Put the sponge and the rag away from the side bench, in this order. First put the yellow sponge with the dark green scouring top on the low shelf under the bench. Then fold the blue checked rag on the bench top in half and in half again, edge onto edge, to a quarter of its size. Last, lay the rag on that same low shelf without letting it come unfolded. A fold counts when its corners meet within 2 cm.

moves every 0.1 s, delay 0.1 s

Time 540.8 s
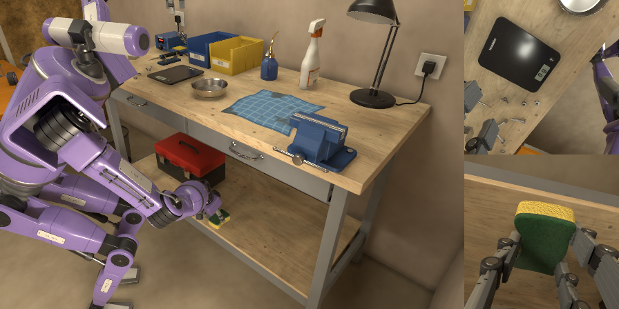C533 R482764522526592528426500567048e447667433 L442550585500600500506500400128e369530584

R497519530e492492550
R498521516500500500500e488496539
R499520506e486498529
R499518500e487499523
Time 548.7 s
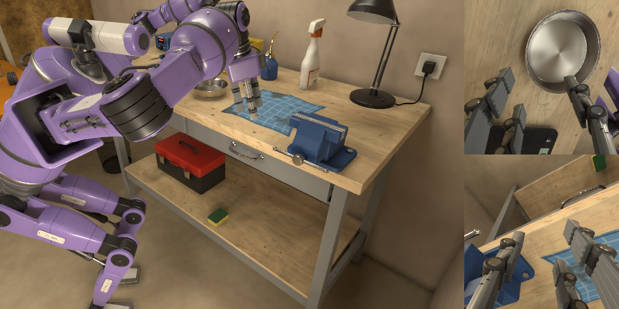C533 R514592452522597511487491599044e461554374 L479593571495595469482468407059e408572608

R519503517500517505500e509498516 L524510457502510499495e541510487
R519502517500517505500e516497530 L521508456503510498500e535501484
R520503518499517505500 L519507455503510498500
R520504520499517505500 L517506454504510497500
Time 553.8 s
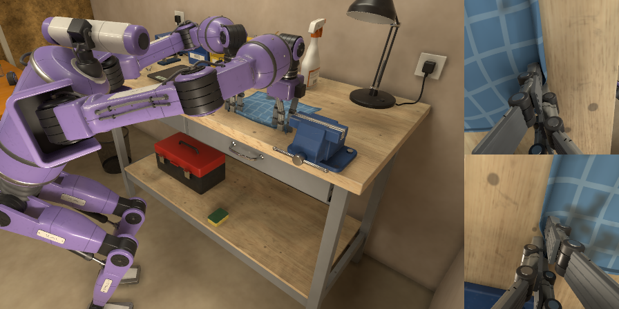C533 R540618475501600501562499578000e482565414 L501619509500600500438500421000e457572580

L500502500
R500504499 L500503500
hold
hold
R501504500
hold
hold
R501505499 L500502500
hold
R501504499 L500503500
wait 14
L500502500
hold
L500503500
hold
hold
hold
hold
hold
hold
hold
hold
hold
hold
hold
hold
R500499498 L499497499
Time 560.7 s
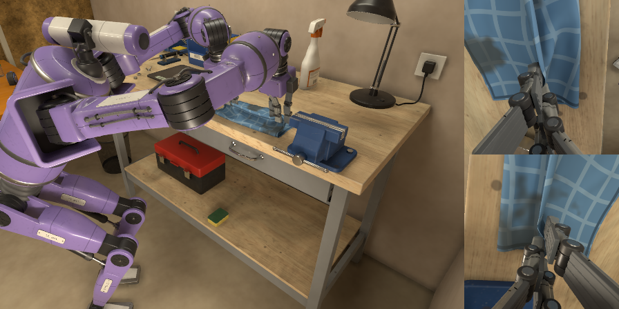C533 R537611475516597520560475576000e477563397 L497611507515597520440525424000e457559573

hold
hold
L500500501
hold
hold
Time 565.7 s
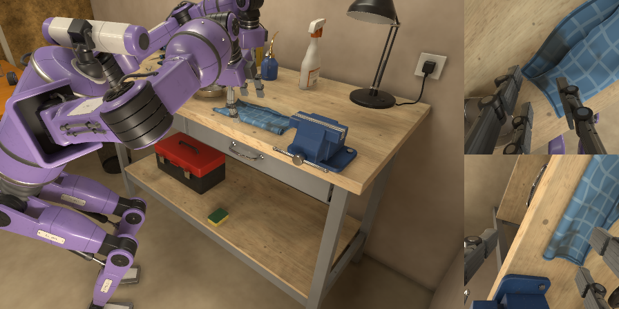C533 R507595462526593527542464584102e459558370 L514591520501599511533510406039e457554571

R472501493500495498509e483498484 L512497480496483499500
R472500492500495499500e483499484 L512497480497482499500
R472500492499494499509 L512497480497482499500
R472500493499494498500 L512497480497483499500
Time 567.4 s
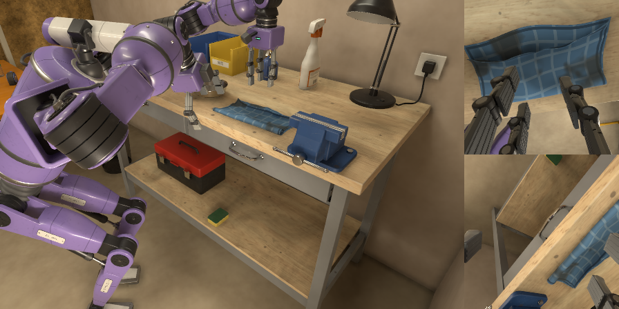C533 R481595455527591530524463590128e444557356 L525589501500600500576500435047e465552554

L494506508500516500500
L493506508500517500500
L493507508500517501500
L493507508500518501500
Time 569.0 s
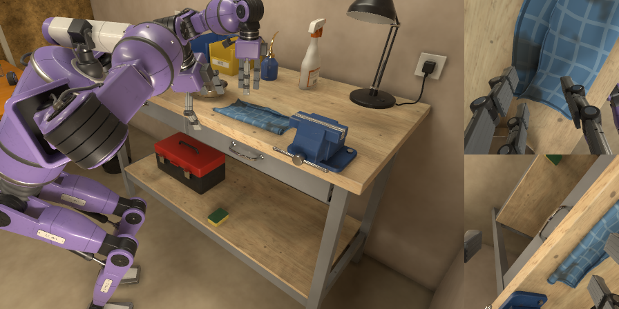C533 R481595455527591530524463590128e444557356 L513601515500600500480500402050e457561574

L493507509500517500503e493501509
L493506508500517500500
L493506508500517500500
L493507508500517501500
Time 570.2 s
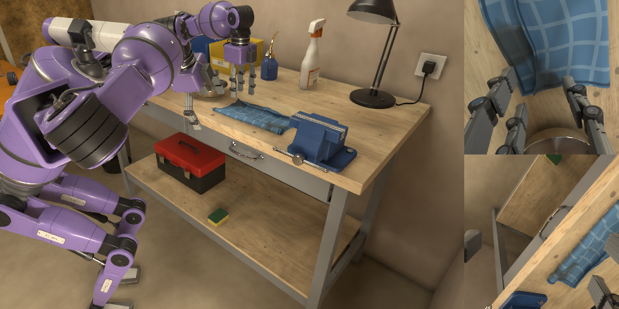C533 R481595455527591530524463590128e444557356 L507607523500600500432500426053e451565583

L499519499
L500519499
L500514500
L499509500
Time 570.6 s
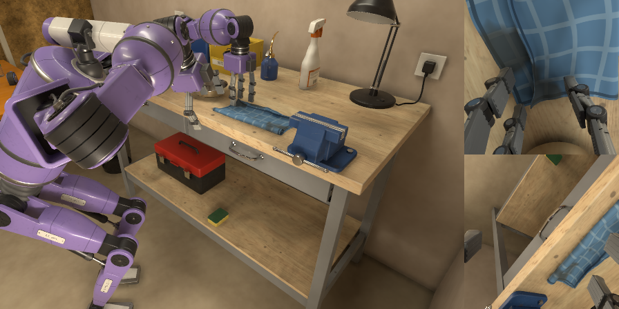C533 R481595455527591530524463590128e444557356 L506615522500600500433500426058e451568584

hold
L500501500
L500500500500500500461
hold
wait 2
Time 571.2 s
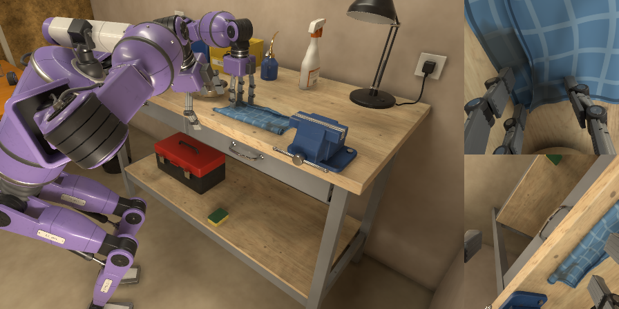C533 R481595455527591530524463590128e444557356 L506616522500600500433500426058e451569584

hold
hold
hold
hold
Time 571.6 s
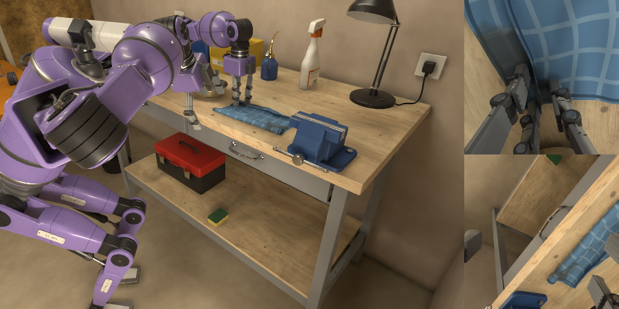C533 R481595455527591530524463590128e444557356 L506616522500600500433500426019e451569584

L500500500500500500481
L500501500
L500502500
L500502500
hold
L501499501
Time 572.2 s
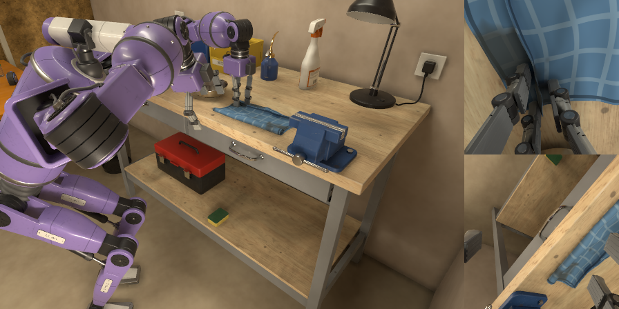C533 R481595455527591530524463590128e444557356 L506617522500600500433500426012e451569585

L501496502e498494500
L502494504e498494500
L502492505
L503495507
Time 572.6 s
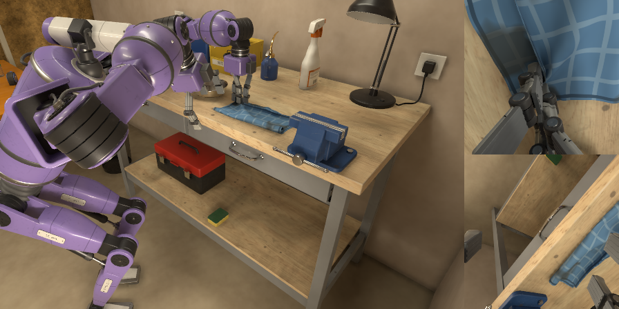C533 R481595455527591530524463590128e444557356 L507615523500600500433500426000e450568585

L504497508
L503498506
L502499504
L501499502
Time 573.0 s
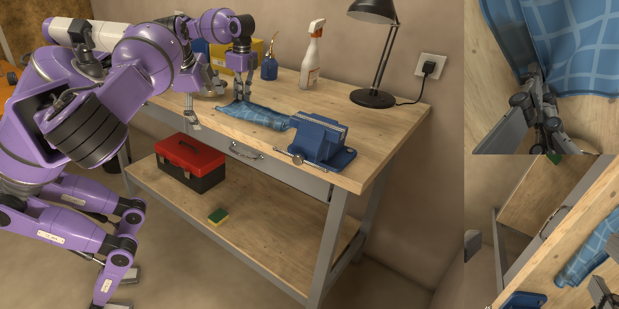C533 R481595455527591530524463590128e444557356 L508614526500600500433500426000e450568585

hold
L500500500
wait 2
L500502499
L500503497
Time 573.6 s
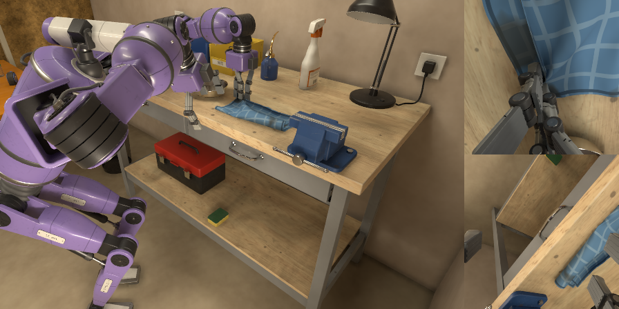C533 R481595455527591530524463590128e444557356 L508614527500600500433500426000e449568585

L500505496
L500506495
L499505496
L499503497
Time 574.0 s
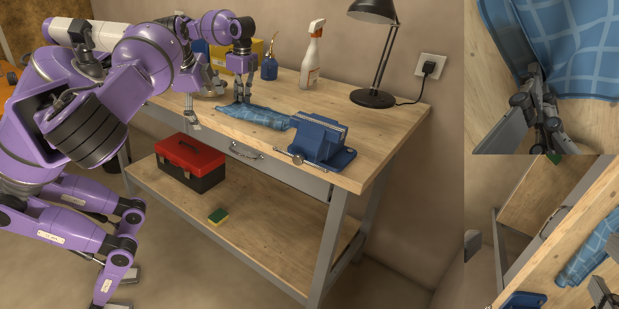C533 R481595455527591530524463590128e444557356 L508616525500600500433500426000e450568585

L500502499
hold
L500500500
hold
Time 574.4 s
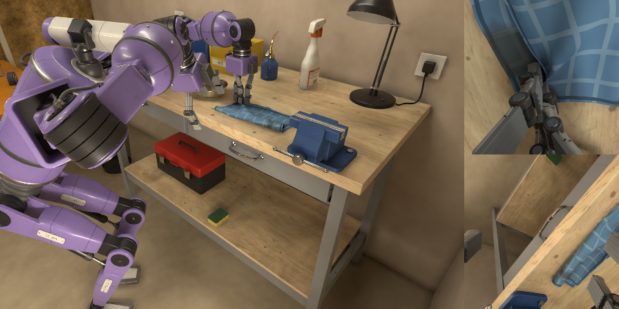C533 R481595455527591530524463590128e444557356 L508617524500600500433500426000e451569585

hold
L501500499
L502500498
L503499498
L503499498
L503500497
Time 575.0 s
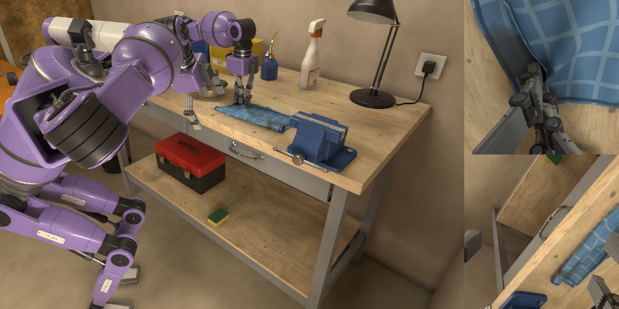C533 R481595455527591530524463590128e444557356 L509617524500600500433500426000e451569584

L502500497500501500528
hold
L501500500500500500500
hold
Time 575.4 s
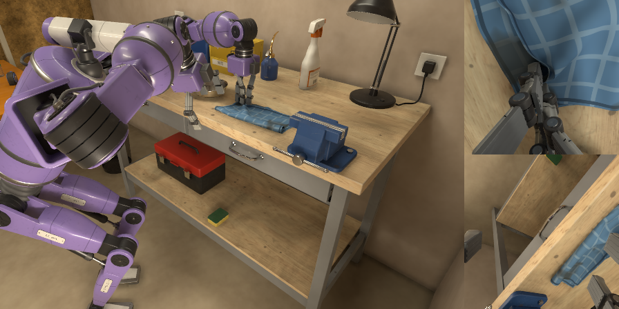C533 R481595455527591530524463590128e444557356 L510616523500600500432500426000e452569583

L500500500
hold
hold
L501500502
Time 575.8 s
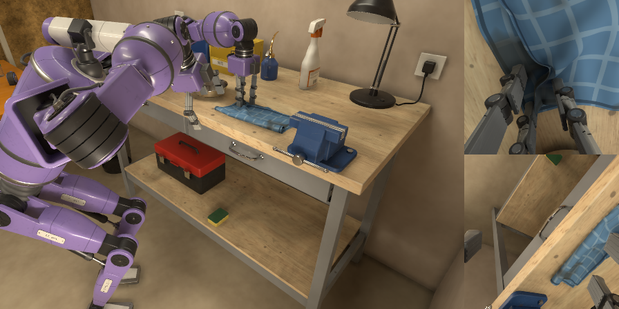C533 R481595455527591530524463590128e444557356 L510616523500600500433500426028e452569583

L503500504
L504500507
L503500510
L502500511
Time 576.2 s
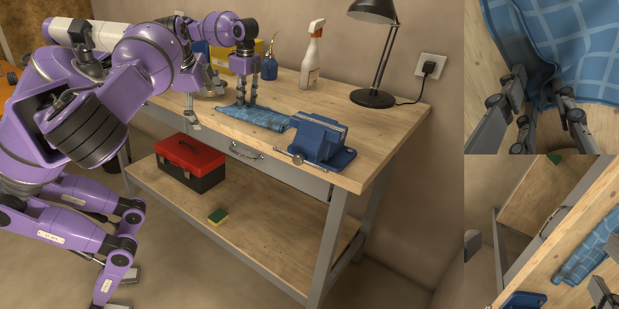C533 R481595455527591530524463590128e444557356 L511616525500600500433500426028e452569583

L502500511
L502500511
L503500511
L503500511
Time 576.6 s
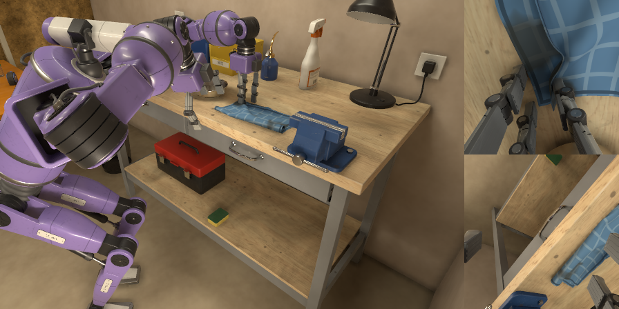C533 R481595455527591530524463590128e444557356 L512616530500600500432500426028e450569585

L502501510
L502501508
L502500506
L501501503
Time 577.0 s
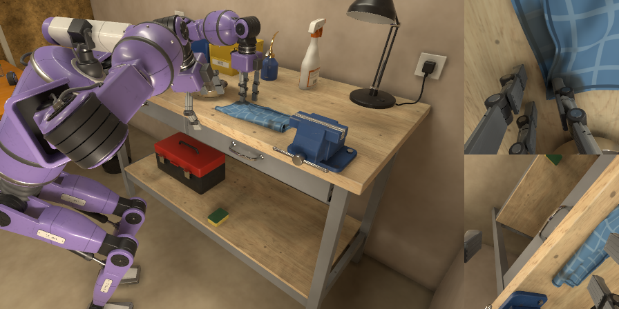C533 R481595455527591530524463590128e444557356 L513617534500600500433500426028e449570587

L500502501
hold
hold
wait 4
L500496500
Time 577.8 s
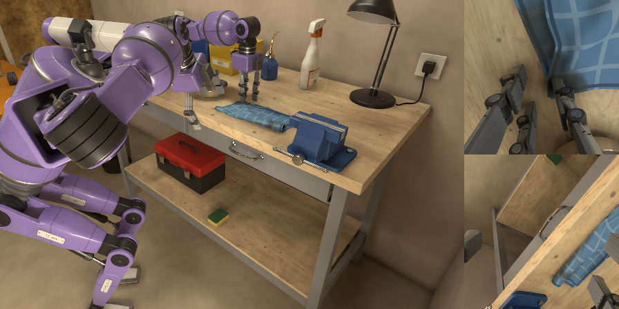C533 R481595455527591530524463590128e444557356 L513617535500600500433500426028e449570587

L500491500500500500503
L500483500e499491498
L500476499500500500510e500488496
L498475495
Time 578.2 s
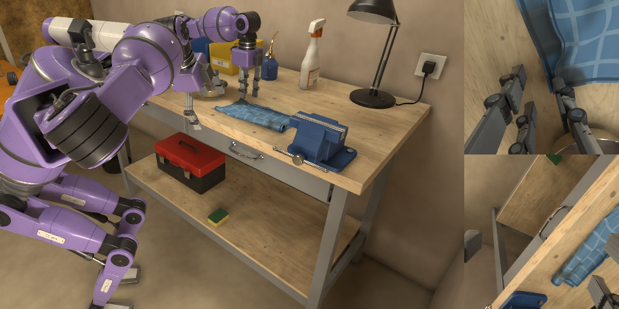C533 R481595455527591530524463590128e444557356 L513611535500600500433500426034e449568586

L496478491500500500508
L496483489
L497488489
L498494493
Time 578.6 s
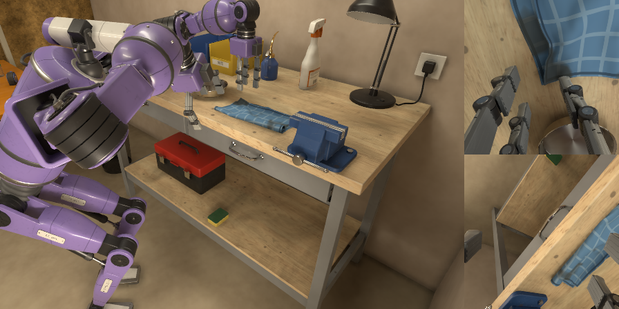C533 R481595455527591530524463590128e444557356 L512603531501600500433500426046e450564584

L499498498
hold
hold
R508501504500502501489 L500499500500495500500
R518503508499504503470 L499497500500491500500
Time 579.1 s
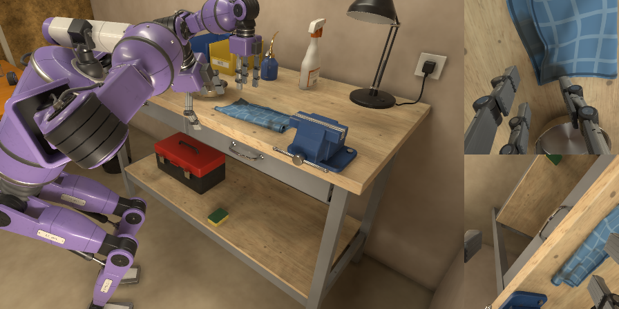C533 R481595455527591530524463590128e444557356 L511601529500600500433500426046e450564583

R527505513498506505500 L499496500500487501500
R532505516497508506460e528495527 L498496500500483501500
R534505517497508505460 L497495499500482500500
R534504517497508505460 L497494499500482500500
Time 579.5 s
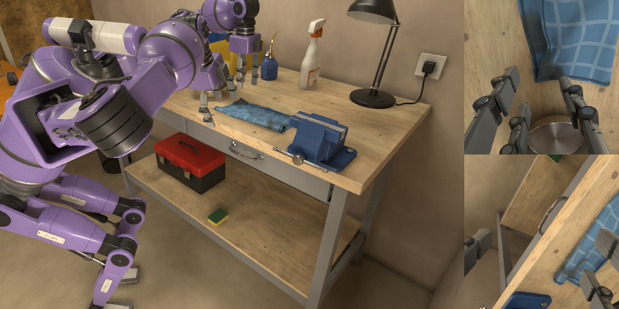C533 R492597460523594525535468588102e454556365 L511600529500600500449500414046e450563583

R535505517497509505476 L498494500500481500500e497493500
R535505517497509505472 L498495500500481500500
R535505517497508505500 L497494499500482500500
R535505516497508505469 L497495499500482500500
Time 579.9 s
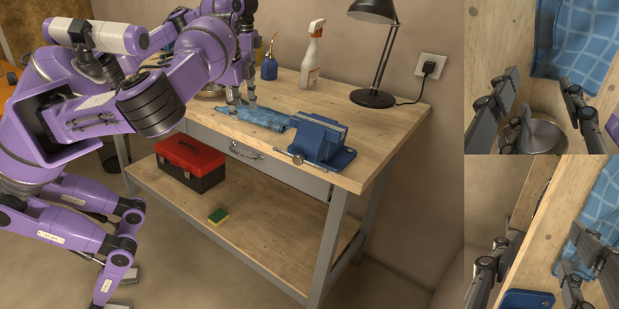C533 R507599467517597518548476584050e465556380 L510597529500600500475500403046e449561583

R534506516497507504500 L498495499500482500500
R533506517497507504478e516499537 L498495500500482500500
R535508518496506505500e516499544 L498494500500482500500
R538511519494504505488 L497494500500482500500
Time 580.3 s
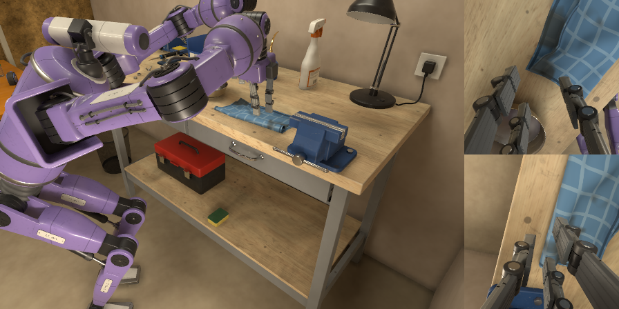C533 R522602475510599512559485579011e474557396 L508595529500600500503500400046e449559583

R539518520493502505500 L498495499500482500500
R536522519493501505500 L498495499500482500500
R522522511495501503500 L497494500500482500500
R507520502 L497494500499482500500e497494500
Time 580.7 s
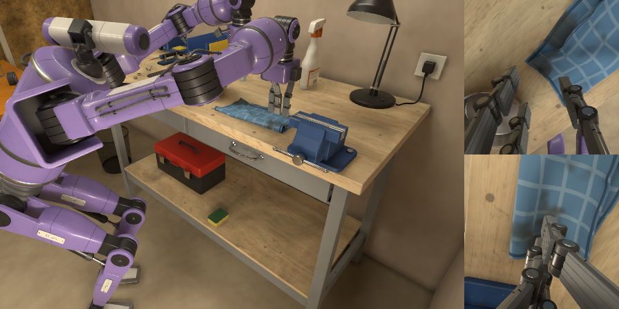C533 R539609483500600502563498577000e481561421 L507593528500600501531500405046e449558582

R498514494 L497494498499482500500e497494500
R494509490 L497494498500482500500e498494499
R493504491 L498495499500482500500
R492502490 L498495500500482500500
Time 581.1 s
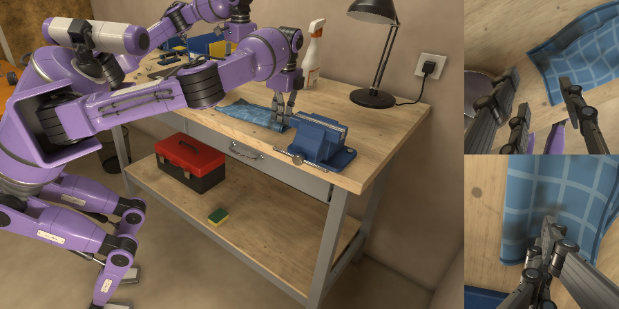C533 R539615482500600500564500577000e482564421 L506590528500600500556500417046e447556582

R492501490 L498495500500485500500
R492502490 L498497499500490500500
R492502490 L499499500500495500500
R492502491
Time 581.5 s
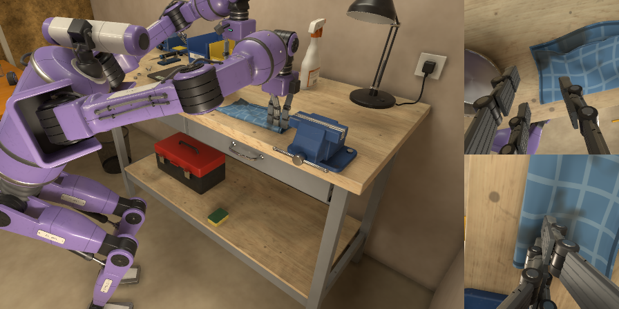C533 R536616477501600500564499577000e481563413 L505588528500600500574500432046e447555582

R494501492
R495501494
hold
hold
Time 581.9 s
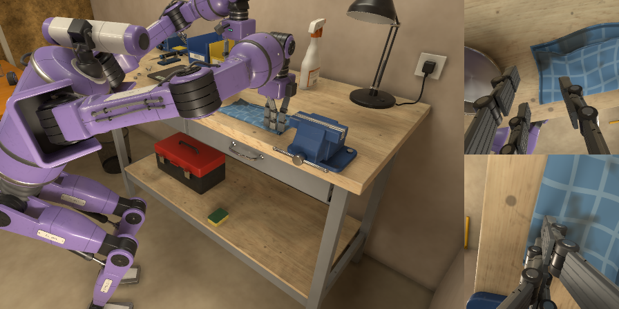C533 R533617474501600500564499577000e480563408 L505588528500600500574500433046e447555582

R500500500
R500499500
R500493499
R499485499
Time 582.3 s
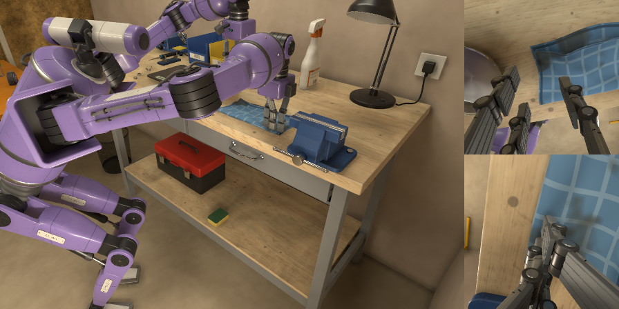C533 R533617474500600500564500577000e480563408 L505588528500600500574500433046e447555582

R495478498501499499500
R488475495502499498510
R475477489504498496500
R463483483507497494518e479488451
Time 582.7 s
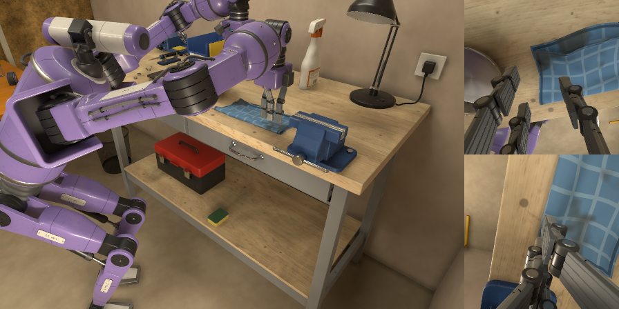C533 R529607472503600503563496578000e478560405 L505588528500600500574500433046e447555582

R458487480508497492500e473491444
R456489480508497492519 L501500498
R456490481508497493500 L509501491
R457490480508496494509 L518503481
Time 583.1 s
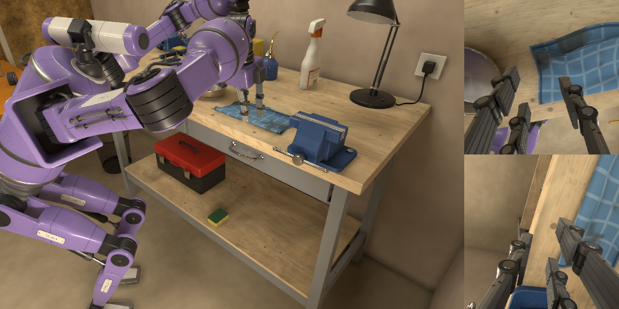C533 R510601464516598514557479579026e467556382 L506588528500600500574499433046e447555582

R457490480508496494500 L527504471
R458490481508497493506 L533505465
R465491484507497494500 L536506462e529497458
R474494488505498497500 L536506463
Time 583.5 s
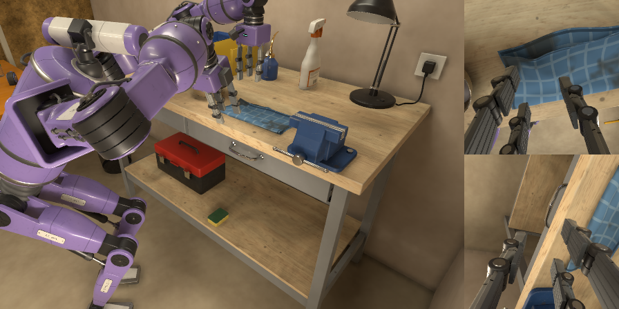C533 R491596455526593527550463579038e452557363 L518590514499600500574500433046e457555570

R487497494502499499500 L530504469
R496499499 L522504477
L512502489500499499500
L504500497
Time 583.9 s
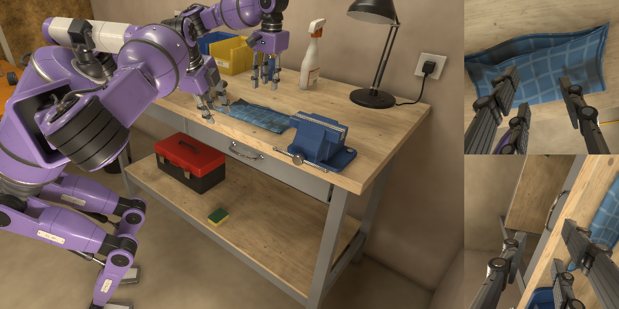C533 R486595453528591530548460578038e444558356 L530592502499600500574501433046e467554553

hold
hold
L507506494
L514514487501500501503
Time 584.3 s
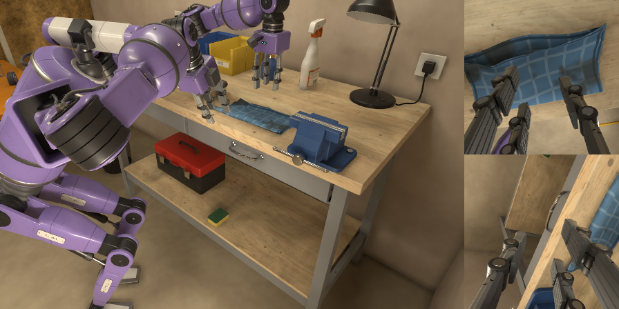C533 R486595453528591530548460578038e444558356 L531592502500600500575500434046e467554552

L521522480
R501500499 L526526475501500501505
L528529474502500501500
L527529474502500501500
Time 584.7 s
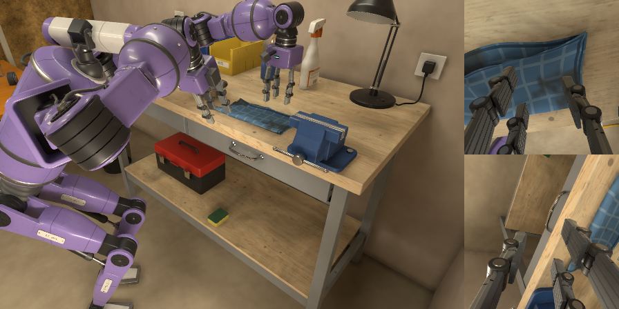C533 R486595453528591530548460578038e444558357 L540602492497600502575503434051e473559540

L521526480
L514522487501500500500
L507517495
L502514498
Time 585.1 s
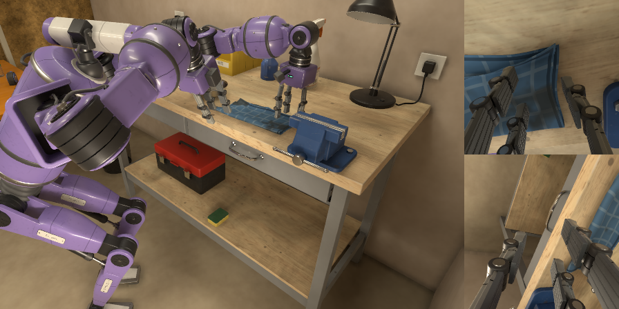C533 R486595453528591530548460578038e444558357 L548613485495600503575506434051e477566521

L501511500
L501508500e499499504
Le499497502
L500500500
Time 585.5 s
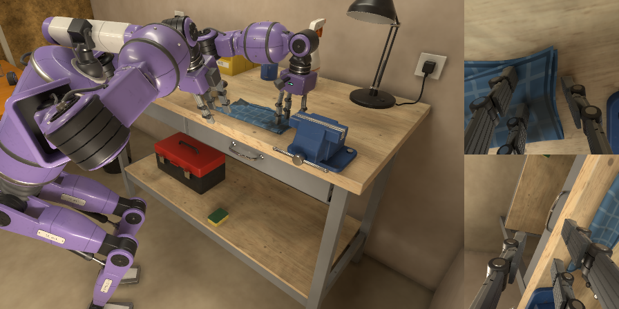C533 R487595453528591530548460578038e444558356 L549617484496600504575506434051e478568522

hold
hold
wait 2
L500501500
L500502500
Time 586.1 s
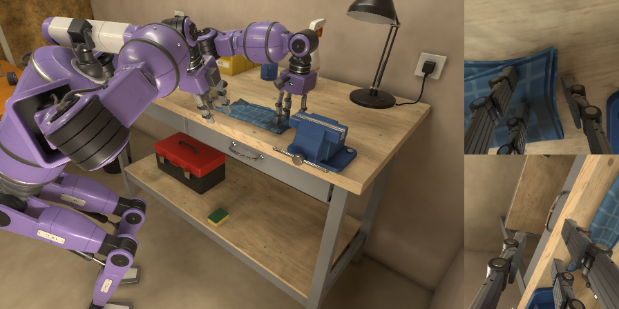C533 R486595453528591530548460578038e444558356 L549617484496600504575505434051e478568522

L500503500
L500503500
hold
hold
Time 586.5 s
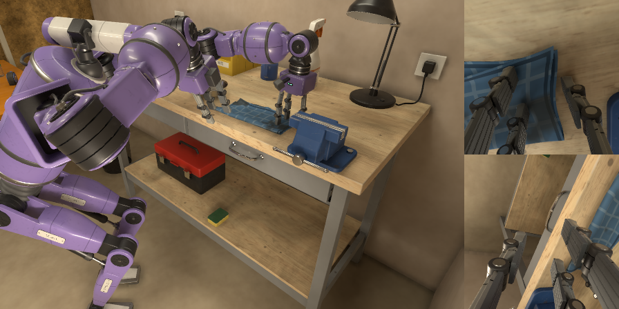C533 R486595453528591530548460578038e444558356 L549617484496600503575505434051e478568523

L500504500
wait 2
L500504500500500501460
L500504500500500501460
L499504500501500500460
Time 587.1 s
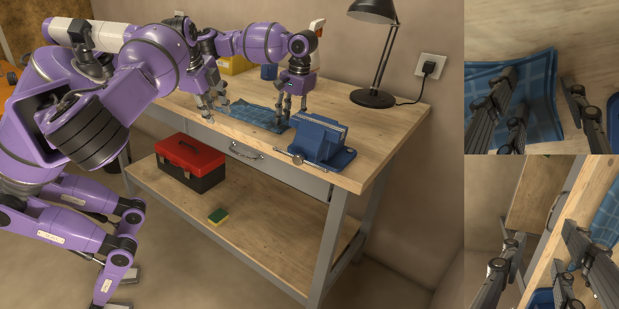C533 R486595453528591530548460578038e444558356 L549618484496600503575505434051e478568523

hold
L500504500500500501460
L500504500500500501490
L500503500500500501494
